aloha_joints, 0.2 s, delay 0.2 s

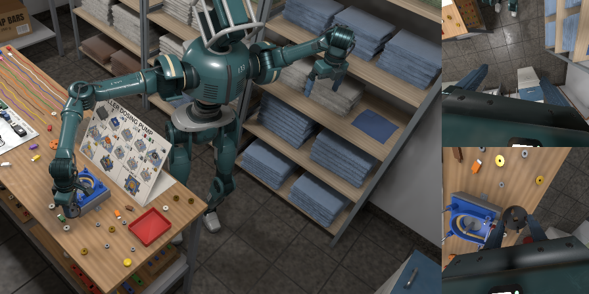R joints 95 90 -105 72 -87 80 -81, 341 -657 1008, 0 -1 -100, 89 -46 1, 49. L joints 142 41 -102 84 128 -115 48, 398 232 1390, 0 0 -100, 0 100 0, 110. Torso joints 493. Base. Camera 1213 -626 2206, -59 36 -72, 40 91 12
[2.472, 0.717, -1.788, 1.472, 2.229, -2.012, 0.832, 1.00, 1.656, 1.579, -1.832, 1.251, -1.524, 1.397, -1.419, 0.44, 0.493, 0.000, 0.000, 0.000]

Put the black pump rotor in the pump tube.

[2.472, 0.719, -1.788, 1.474, 2.228, -2.011, 0.832, 1.00, 1.764, 1.909, -1.788, 1.640, -1.637, 1.540, -1.969, 0.36, 0.494, 0.000, 0.000, 0.000]
